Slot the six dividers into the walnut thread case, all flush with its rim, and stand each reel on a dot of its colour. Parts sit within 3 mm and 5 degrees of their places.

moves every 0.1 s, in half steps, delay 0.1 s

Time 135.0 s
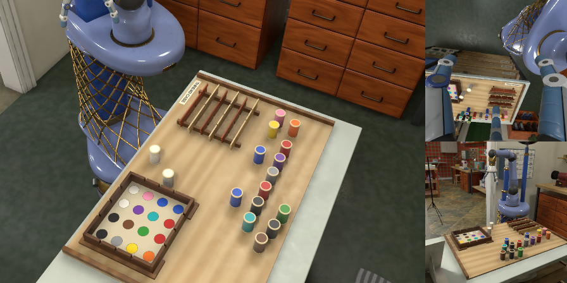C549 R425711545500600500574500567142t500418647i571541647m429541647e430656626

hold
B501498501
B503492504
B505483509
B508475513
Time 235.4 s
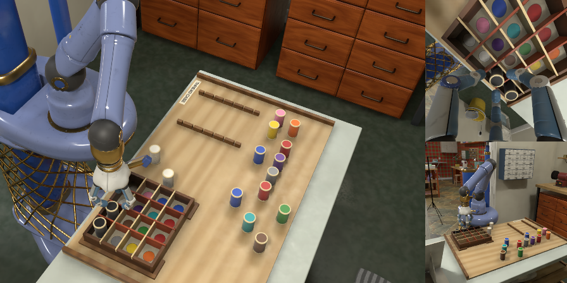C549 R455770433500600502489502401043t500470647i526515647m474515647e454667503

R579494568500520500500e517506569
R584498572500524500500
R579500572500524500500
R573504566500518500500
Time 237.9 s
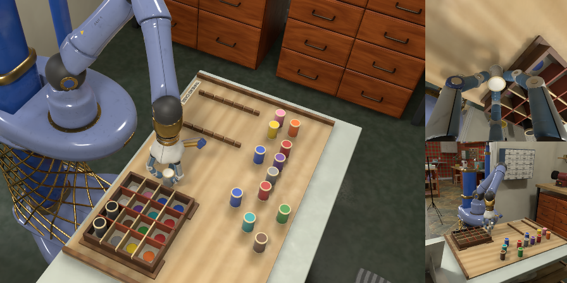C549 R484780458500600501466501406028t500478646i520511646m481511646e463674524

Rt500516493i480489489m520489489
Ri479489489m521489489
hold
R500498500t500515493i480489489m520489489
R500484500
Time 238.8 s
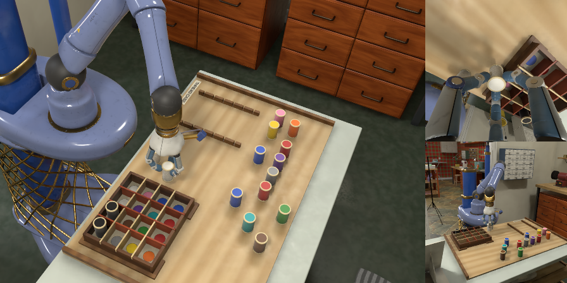C549 R484770458501600500466501406027t500479646i519511646m481511646e459671525

R438446463e467476485
R418468448e473480472
R411488443e480484460
R414500442
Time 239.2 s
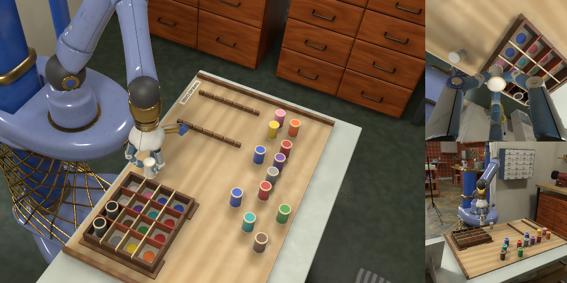C549 R470760450501600501466501406027t500479646i519511646m481511646e451665523

R426506450
R447510464
R471512480
R488512492
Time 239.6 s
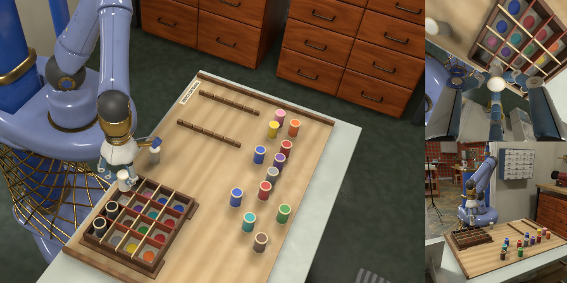C549 R455762440501600501466501406027t500479646i519511646m481510646e448663513

R496508499
R500504500
R500502500
Rt500514494i481489490m520490490
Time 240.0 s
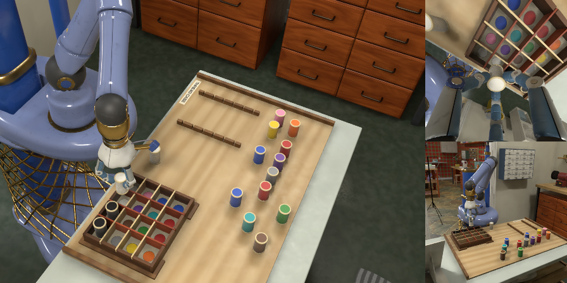C549 R455763440500600501466501406027t500479646i519511646m481510646e448663512

hold
hold
R500514500
R498530499497500501500
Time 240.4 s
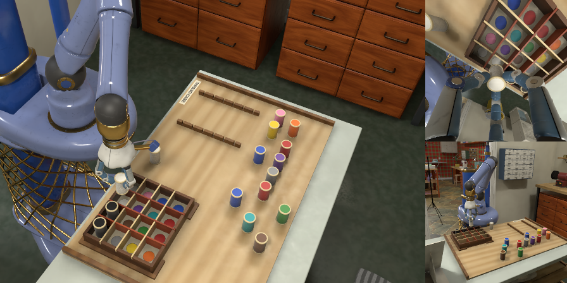C549 R455764440500600501466501406027t500479646i519511646m481511646e448663512

R497542501
R499548502
R500542500
R500536500
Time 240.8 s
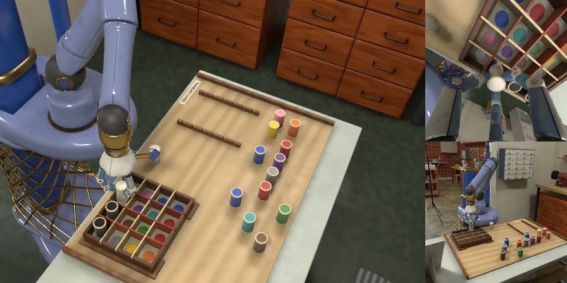C549 R454773440499600500466500406027t500479646i519511646m481511646e452666509

R500526500
R501518498t500510496i485492493m515493493
R503512499t500504499i495497498m505497498
R500506500t500499500i501500500m499500500
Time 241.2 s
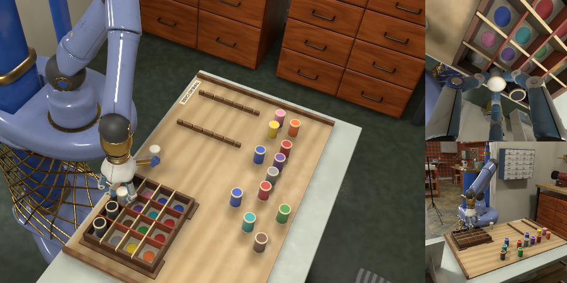C549 R454779440499600500466500406028t500479646i520511646m481511646e455667506

Rt500499500i501501500m499501500
R500502500t500498500i501501500m499501500
Rt500498500i501501500m498501500
Rt500495500i504502500m496503500
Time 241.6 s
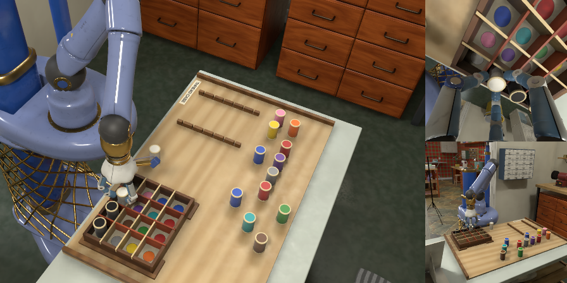C549 R455779440500600500466499406032t500476646i522512646m479512646e455668506

Rt500495500i504503500m496503500
Rt500496500
R500498500m498501500
R500492500
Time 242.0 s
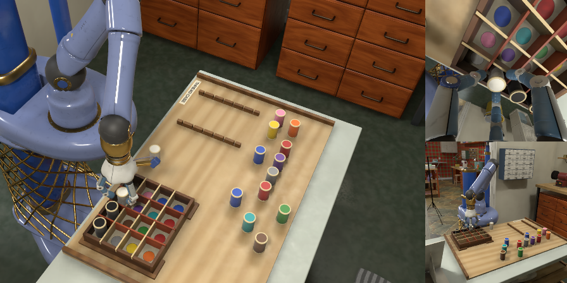C549 R455779440500600500466499406042t500471646i525515646m475515646e455668506

R500482500
R498472499e492494516
R502464507
R519464544
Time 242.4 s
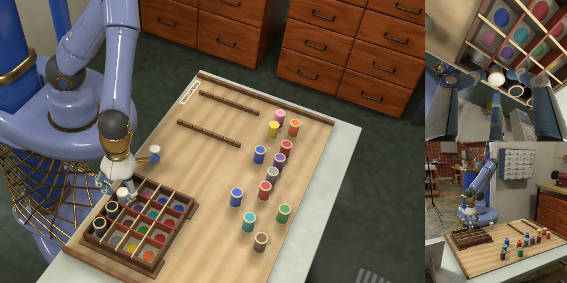C549 R454775440500600499466499406043t500471646i526515646m474515646e454667508

R538472584
R549484607e469490593
R551496614502500501500e478502594
R551504614e479508588
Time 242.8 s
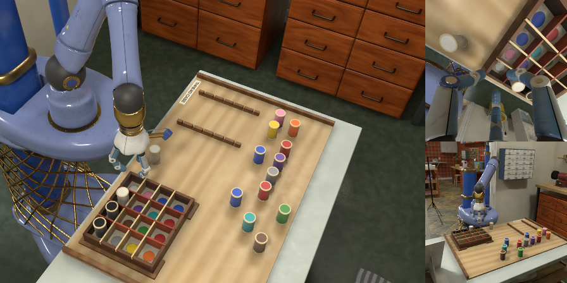C549 R463769458500600499466499406043t500471646i526515646m474515646e447663523

R547508606503500499500e481512578
R533510574
R519512544
R510512520
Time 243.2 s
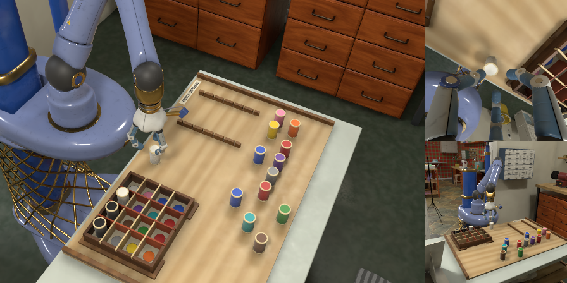C549 R472771477500600499466499406043t500471646i526515646m474515646e443666540

R504512508
hold
hold
hold
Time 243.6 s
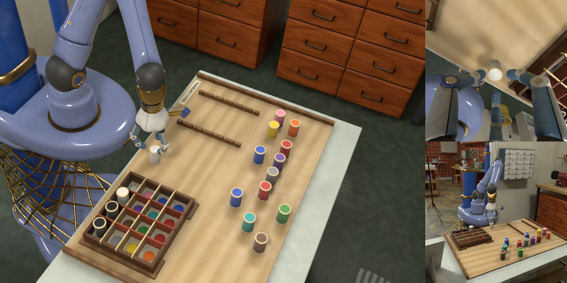C549 R473773479500600500466500406043t500471646i526515646m474515646e443666541

R502512501
R505524504
R503526503
R502524501t500502500i498499500m502499500
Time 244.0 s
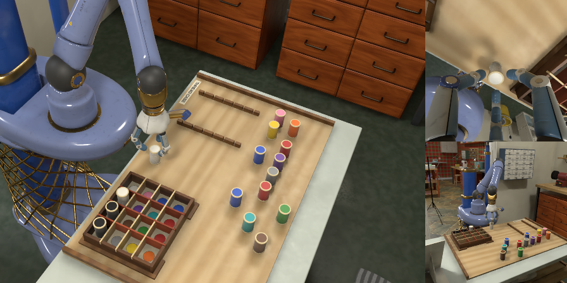C549 R473777480500600500466500406043t500471646i526515646m474515646e446667540

R500518500t500504500i496498500m504498500
R500512500i496498500
Rt500504500i496498500m504498500
Rt500504500i496497500m504498500
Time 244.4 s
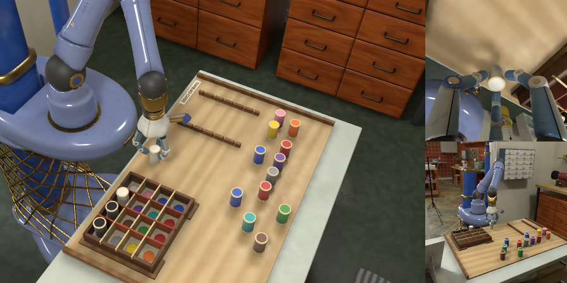C549 R473780480500600500466500406035t500475646i522513646m478513646e448667538

Rt500504500m504498500
Rt500506497i491495496m508495496
Rt500515493i480488489m520488489
Rt500521489i473485482m526484483
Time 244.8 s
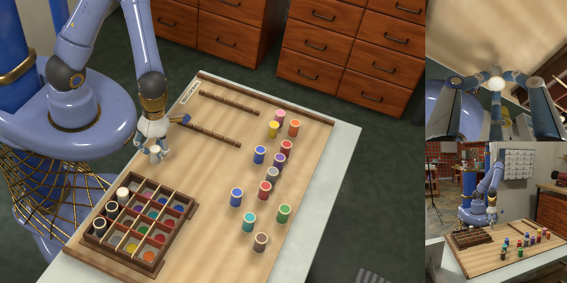C549 R473780480500600500466500406029t500478646i519511646m481511646e447667538

Rt500520491i475486485m525486485
Ri476486485m524486485
R500498500t500519491
R500484500t500518491i477486486m523486486
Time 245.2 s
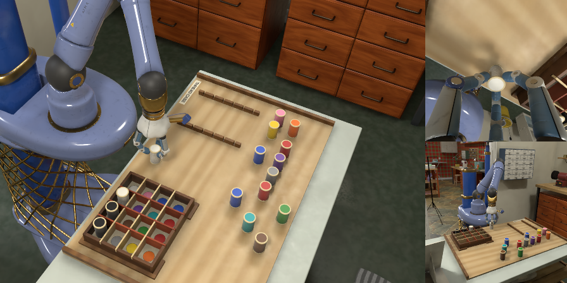C549 R473780480500600500466500406027t500478646i518511645m481511645e447667538

R500464500i477487486
R499438502m523487486
R496418492
R479422455
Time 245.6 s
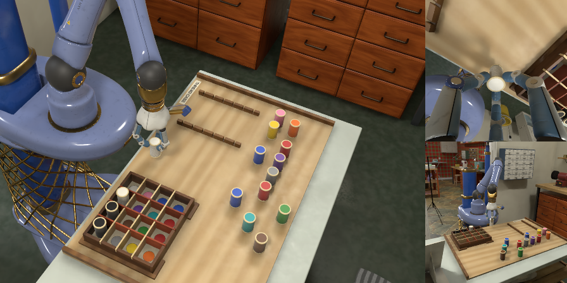C549 R473770480501600500466500406027t500478645i518511645m481511645e442666541

R462442416
R452472390
R449496386i478486487
R459508413
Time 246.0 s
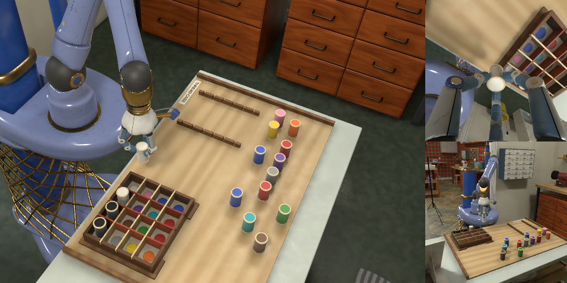C549 R465760461501600501466501406027t500479645i518511645m481511645e439662532

R475512448
R489512477
R497510491
R501506498
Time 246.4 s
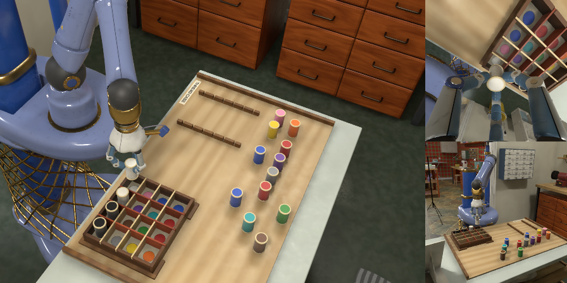C549 R460762451500600501466501406027t500478645i518511645m481511645e440660520

hold
hold
R500500500
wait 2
R499514502
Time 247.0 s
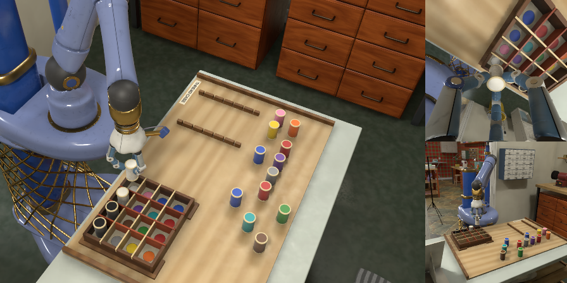C549 R460763451500600500466500406027t500478645i518511645m481511645e441660520

R499530502502500501500
R497544501
R498550499
R500546500m522486487
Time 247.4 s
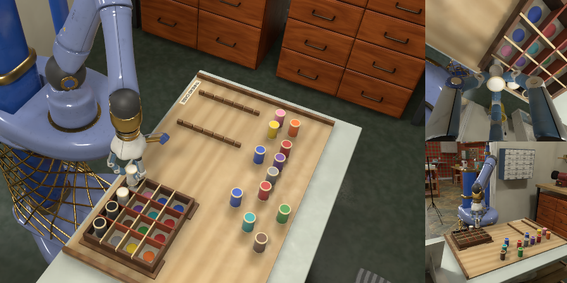C549 R460771452500600501466501406027t500478645i518511645m481511645e444661517

R500536500
R500526500
R500518500t500514494i483490491m517490491
R500510500501500498500t500505498i494496497m506496497
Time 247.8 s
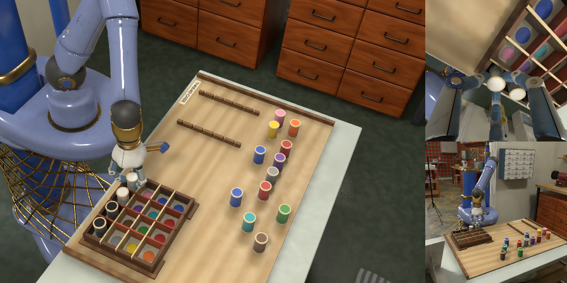C549 R460778451500600501466501406027t500478645i518511645m481511645e449664513

R498506499t500499500i501500500m499500500
Rt500499500i501500500m499501500
Rt500499500i501501500m499501500
Rt500498500i501501500m498501500
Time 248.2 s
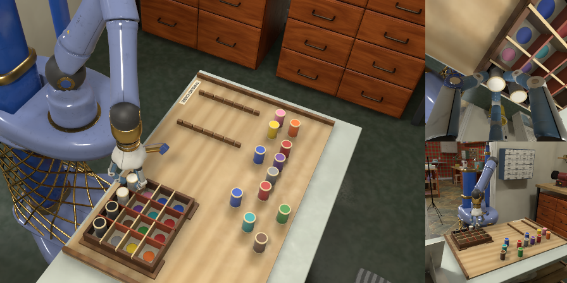C549 R460779451501600501466501406031t500476646i520512646m480512646e450664512

Rt500496500i503502500m497502500
hold
Ri503502500m497501500
R500498500t500498500i503501500m498501500
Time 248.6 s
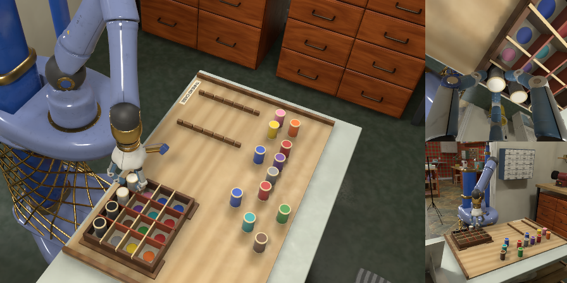C549 R460779451500600501466501406038t500473646i523514646m477514646e450664512

R500490500m498501501
R500482500t500498501i502501501
R500472500
R508466502
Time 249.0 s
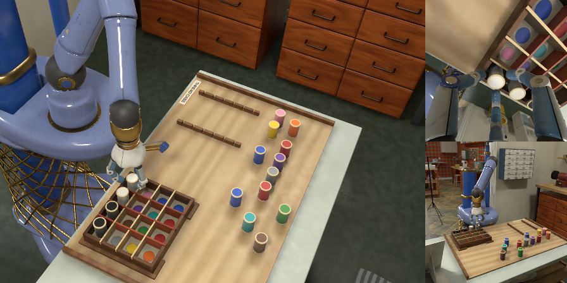C549 R460776451501600501466501406043t500470647i526515647m474515647e447663514

R542464506500502500500e506504525
R586468507500506500500
R614484512499512502500
R625498518500518500500
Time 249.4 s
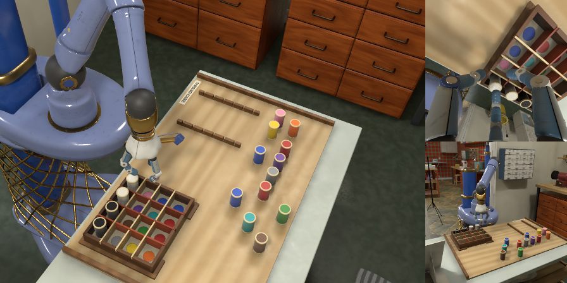C549 R473769453500600501463501407044t500470647i526515647m474515647e449664518

R630504520501522498500
R628506519501524498500
R629506517501524498500e568560512
R630504515501526498500
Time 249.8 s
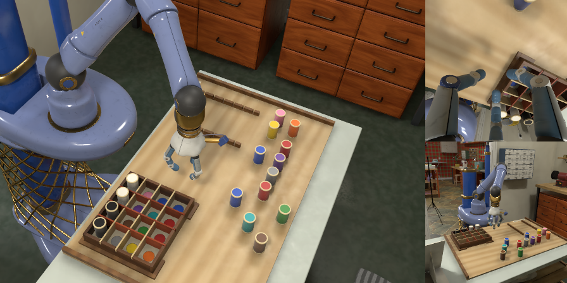C549 R504770457499600501446500416044t500470647i526515647m474515647e468678523

R629502511501526498500
R630500509499526497500
R628500513499524497500
R628500515501522496500
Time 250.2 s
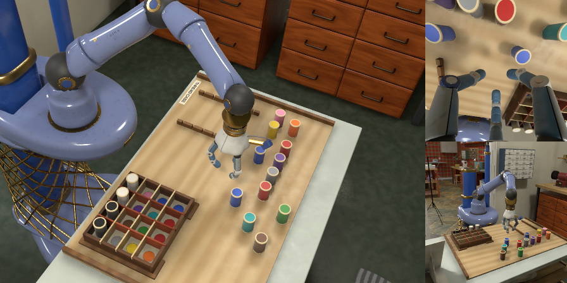C549 R533770460499600500431499427044t500470647i526515647m474515647e481693519

R624500513501518496500
R613504510501514496500
R578510507
R545516504
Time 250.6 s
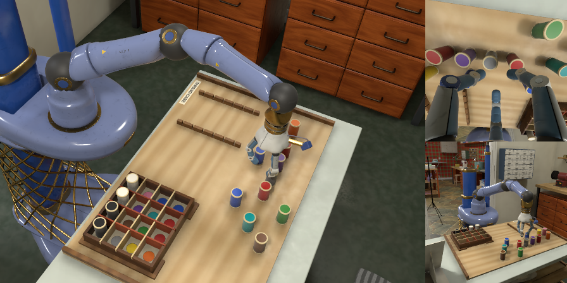C549 R554770462499600500424499435044t500470647i526515647m474515647e487705509

R522514503501502496500
R509510499
R503506499
hold
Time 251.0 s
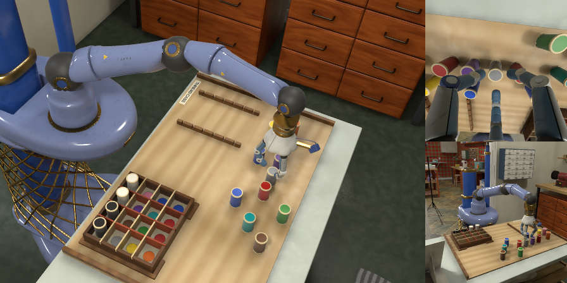C549 R558773462500600501424500435044t500470647i526515647m474515647e489711504

hold
hold
R502512501
R502524501
R500528500
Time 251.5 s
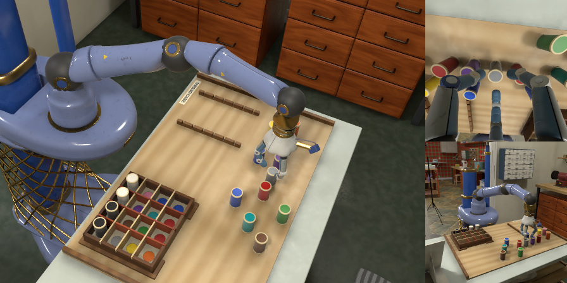C549 R559774462501600501424501435044t500470647i526515647m474515647e489711504

R499524502t500503500i497498500m503499500
R499516502t500506500i495497500m504497500e505512510
R499510502i495497500m504497500e504510508
R500506500t500506500i495497500m504497500
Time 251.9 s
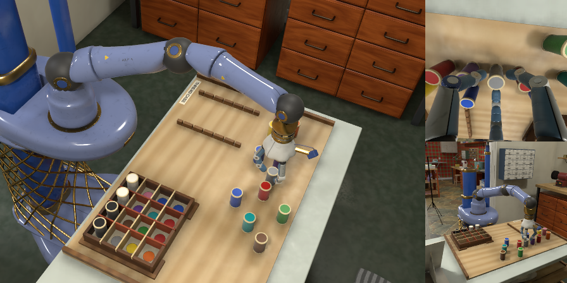C549 R559780463500600501424501435036t500474647i523513647m477513647e490714506

Rt500503499i496498499m504498499
Rt500510496i487493494m513493494
Rt500516492i479488488m521488488
Rt500516493
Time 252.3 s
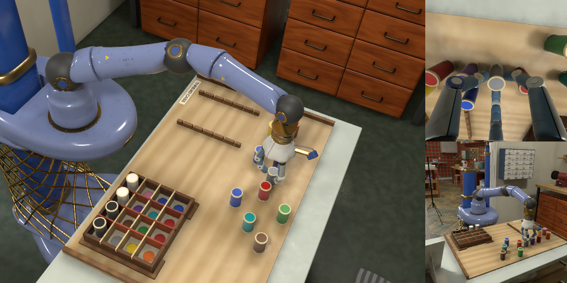C549 R559780463500600501424501435029t500478646i520511646m480511646e490714506

hold
Rt500516493m520488489
hold
R500498500
R500484500
R500466500
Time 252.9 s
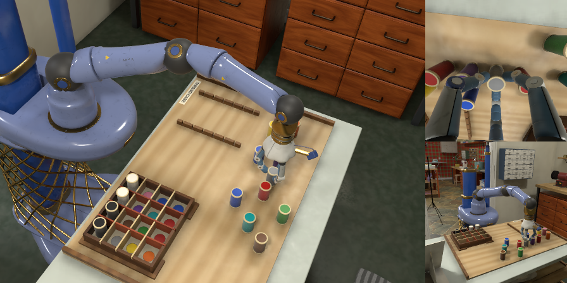C549 R559780463501600501424501435027t500479646i519511646m481511646e490714506

R500438500
R495418496500498500500
R464424482500496500500
R429444466500492500500
